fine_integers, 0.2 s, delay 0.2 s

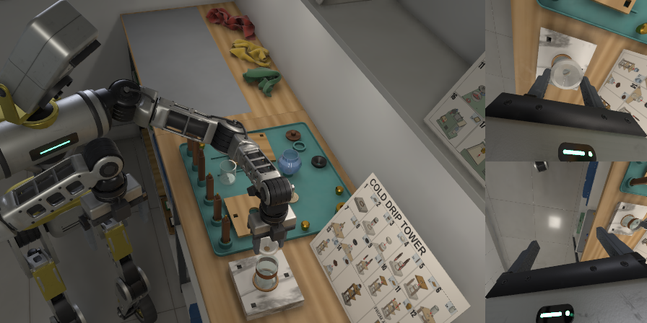R 403 4 361, 0 0 -100, 0 100 0, 110. L 525 339 159, -1 -1 -100, 32 95 -1, 57. Base. Camera 1059 -234 1205, -54 48 -69, 63 77 4
40350,436,36134,3,31409,-11,11000,52501,33924,15921,-5153,-30901,149,5707,0,0,0

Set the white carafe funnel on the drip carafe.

40338,436,36135,3,31416,0,11000,54790,32418,14581,-5843,-30858,-2,5117,-2,0,-2
